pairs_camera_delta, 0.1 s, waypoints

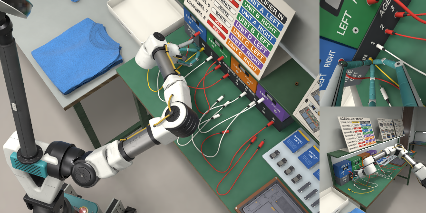R 156 -232 2127, 70 -15 70, -43 70 58, 5, tips 0 -11 197, 8 3 198, -7 3 198. Base. Camera 1829, -9 -46 -89

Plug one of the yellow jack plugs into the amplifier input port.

position x=-25 y=-9 z=-61 rotation rx=+0.0 ry=-0.7 rz=-0.2 grip=+11 thumb thumb_x=+0 thumb_y=-3 thumb_z=+2 index index_x=+4 index_y=+4 index_z=+2 middle middle_x=-5 middle_y=+5 middle_z=+2 | base forward=+0 left=+0 turn_left=+0.0
